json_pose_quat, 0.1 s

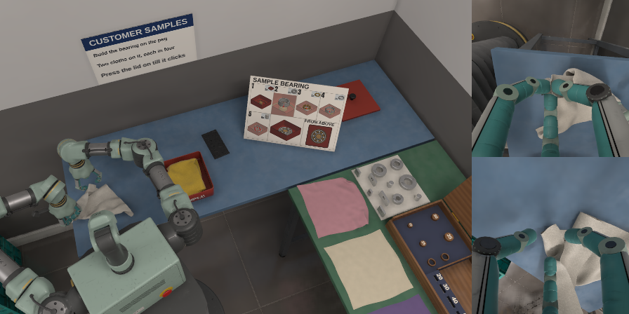R 576 -42 50, 0 -1 -100, -100 -2 0, 42, tips 0 -28 147, 25 15 146, -25 14 147. L 435 88 101, 3 4 -100, 94 33 4, 2, tips 0 10 144, 7 -3 143, -8 -4 143. Base. Camera -461 -34 1560, 43 -32 -84, -59 -81 1
{"right": {"position": [0.576, -0.042, 0.050], "rotation": [0.001, 0.714, -0.700, 0.002], "gripper": 0.042, "thumb": [0.000, -0.028, 0.147], "index": [0.025, 0.015, 0.146], "middle": [-0.025, 0.014, 0.147]}, "left": {"position": [0.435, 0.088, 0.101], "rotation": [0.001, -0.580, -0.814, -0.026], "gripper": 0.002, "thumb": [0.000, 0.010, 0.144], "index": [0.007, -0.003, 0.143], "middle": [-0.008, -0.004, 0.143]}, "base": [0.000, 0.000, 0.000]}

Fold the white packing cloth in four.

{"right": {"position": [0.577, -0.043, 0.048], "rotation": [0.001, 0.774, -0.634, 0.004], "gripper": 0.041, "index": [0.025, 0.015, 0.147]}, "left": {"gripper": 0.001, "thumb": [0.000, -0.002, 0.136], "index": [-0.009, 0.006, 0.132], "middle": [0.009, 0.006, 0.131]}}
